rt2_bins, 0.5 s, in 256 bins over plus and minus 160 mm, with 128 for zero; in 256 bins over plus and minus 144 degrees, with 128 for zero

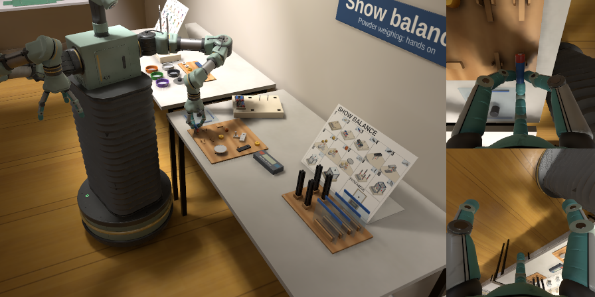R 339 -329 304, 0 0 -100, 0 100 0, 142, tips 0 -82 147, 71 41 147, -71 41 147. L 370 251 33, 0 0 -100, 26 -96 -1, 11, tips 0 14 146, 13 -8 146, -10 -6 145. Base. Camera 1681 -694 1029, -62 53 -58, 64 77 2

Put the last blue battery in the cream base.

0 128 128 128 128 128 128 0 128 128 128 128 128 128 128 128 128 120 210 145 129 131 121 255 128 128 128 128 128 128 128 128 128 128 128 128
